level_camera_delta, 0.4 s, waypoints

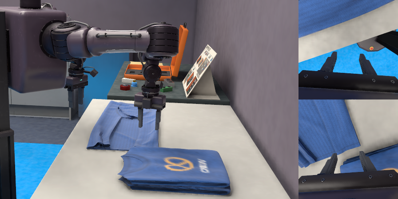R 20 486 1451, 0 100 -1, 95 0 -31, 56. L -297 473 1675, -1 100 0, -44 -1 -90, 56. Base. Camera 1387, 1 26 97, 100 -4 0

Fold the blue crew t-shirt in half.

R514517508500555500500 L559498424500479499500 B500500500
